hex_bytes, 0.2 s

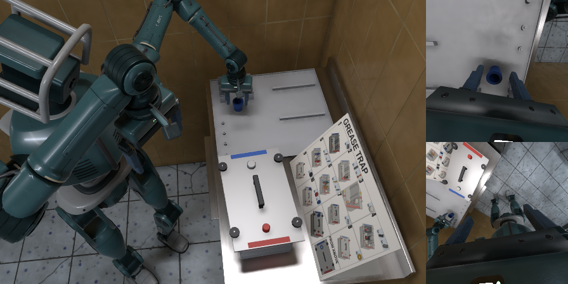R -152 581 392, 0 100 0, -59 0 -80, 110. L 18 1052 901, 0 100 0, -99 0 13, 58. Base. Camera 1144, -6 83 56, 100 7 0

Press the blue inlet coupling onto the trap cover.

8008008008008008000007A78018348008008007A0800800800
